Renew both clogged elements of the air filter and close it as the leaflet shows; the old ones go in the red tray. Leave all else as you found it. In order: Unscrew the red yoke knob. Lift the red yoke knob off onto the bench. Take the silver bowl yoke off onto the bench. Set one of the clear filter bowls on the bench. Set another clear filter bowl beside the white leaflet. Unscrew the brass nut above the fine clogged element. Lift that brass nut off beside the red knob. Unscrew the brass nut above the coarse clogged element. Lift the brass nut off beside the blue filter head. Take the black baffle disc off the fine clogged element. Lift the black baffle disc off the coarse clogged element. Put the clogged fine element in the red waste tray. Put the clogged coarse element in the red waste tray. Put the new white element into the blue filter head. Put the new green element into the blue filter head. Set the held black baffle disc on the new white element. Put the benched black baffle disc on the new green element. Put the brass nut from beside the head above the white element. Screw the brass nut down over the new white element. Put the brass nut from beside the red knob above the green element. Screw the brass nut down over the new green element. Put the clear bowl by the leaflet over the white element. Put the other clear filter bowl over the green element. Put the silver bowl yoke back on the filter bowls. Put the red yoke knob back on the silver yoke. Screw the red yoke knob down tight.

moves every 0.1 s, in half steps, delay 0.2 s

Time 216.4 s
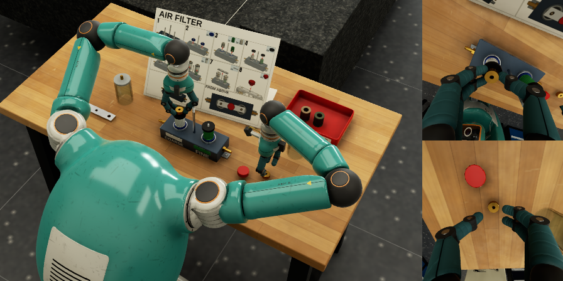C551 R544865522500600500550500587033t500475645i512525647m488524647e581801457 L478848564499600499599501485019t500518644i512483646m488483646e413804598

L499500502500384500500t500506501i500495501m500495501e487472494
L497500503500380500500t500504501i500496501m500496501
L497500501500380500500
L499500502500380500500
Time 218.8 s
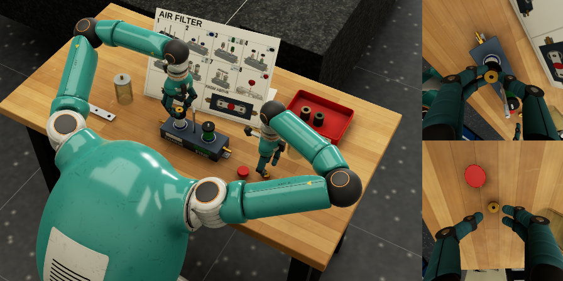C551 R544865522500600500550500587033t500475645i512525647m488524647e581801457 L478848564500600499596500527014t500516644i512485646m488485646e413803597

L500500500501516498500t500503499i500497499m500498499
L499500502500454500500t500503499i500497499m500497499
L499498502500406500500t500506500i500494500m500493500
L499498502500384500500t500506501
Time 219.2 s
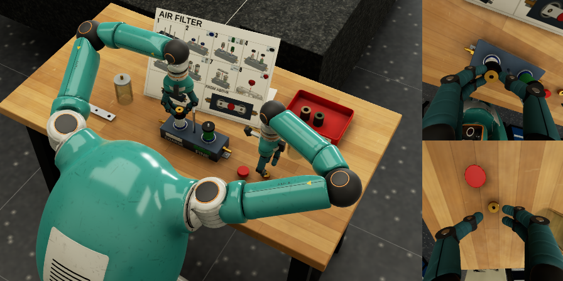C551 R544865522500600500550500587033t500475645i512525647m488524647e581801457 L478848564500600499600500491020t500519644i512482646m488482646e413803598

L497502501500380500500
L498502499500380500500t500502501m500498501e490472493
L498500499500378500500
L498498499500378500500
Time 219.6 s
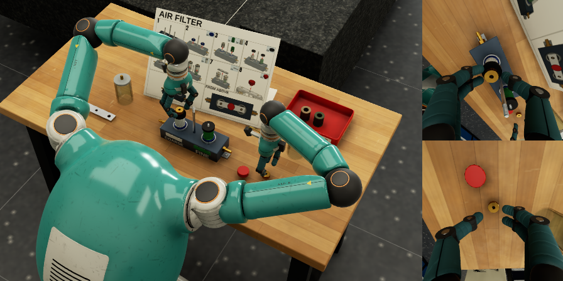C551 R544865522500600500550500587033t500475645i512525647m488524647e581801457 L478848564501600500573500568031t500525645i512477646m488476646e411799596

L498500499500380500500t500497500i500503500m500504500
L498500499500380500500t500489500i500510500m500511500e493472489
L497500501498388499500t500491498i500507499m500508498
L497498501498430499500t500499500i500501500m500503500
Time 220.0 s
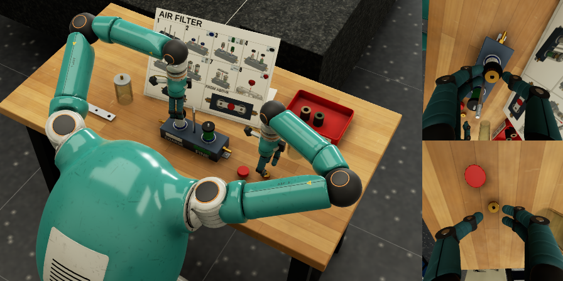C551 R544865522500600500550500587033t500475645i512525647m488524647e581801457 L478848564501600500492500600029t500524645i512477646m488477647e409793594

L500500500500482500500t500501500i500504500m500501500
L502500501500546500500t500487495i500510497m500511496
L502500501500596500500t500472486i500521491m500523490
L502502501500616500500t500463477i500528485m500529485e506522508
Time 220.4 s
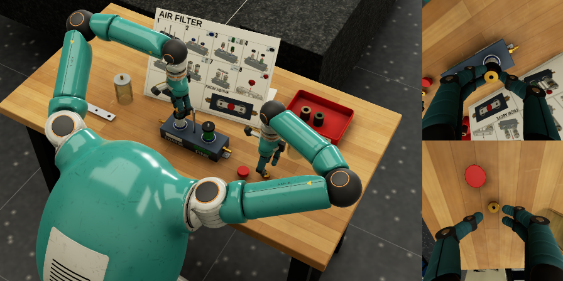C551 R544865522500600500550500587033t500475645i512525647m488524647e581801457 L478848564501600500457500590020t500519645i512483646m488482647e409792594

L503500499500620500500t500468481i500525488m500526488
L503498497500620500500t500466479i500527487m500528486
L503498497500622500500i500525488m500529486
L503500497500622500500e511520506
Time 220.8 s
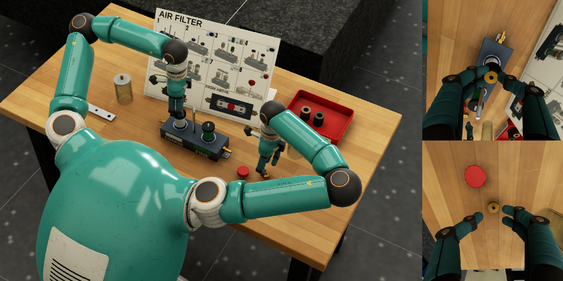C551 R544865522500600500550500587033t500475645i512525647m488524647e581801457 L478848564501600499539500592013t500515644i512487645m488484646e410798596

L504500495500622500500t500473485i500519491m500522490
L502498494500620500500t500490496i500507497m500508497
L500498494500612500500t500501500i500499500m500499500
L499500496500572500500t500502500i500498500m500498500
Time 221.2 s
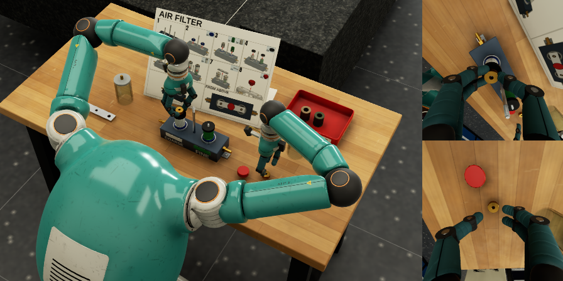C551 R544865522500600500550500587033t500475645i512525647m488524647e581801457 L478848564500600499596500527013t500515644i512486645m488484646e413803597

L499500497500518500500t500503500i500498500m500497500
L499500497500454500500t500503500i500497500m500496500
L498500499500406500500t500506500i500493500m500494500e491478495
L499500502500384500500t500506501i500492501
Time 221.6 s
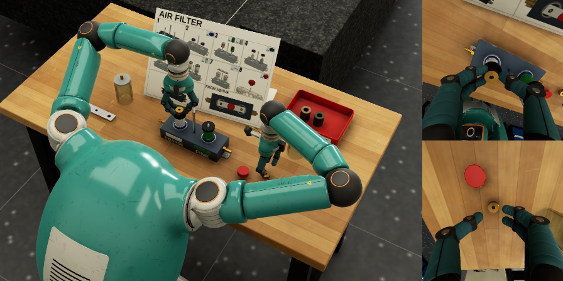C551 R544865522500600500550500587033t500475645i512525647m488524647e581801457 L478848564500600499600500491020t500519644i512483646m488482646e413804598

L499500504500380500500t500504501i500494501
L499500502500378500500m500498501e490474493
L499500502500378500500
L499500502500380500500
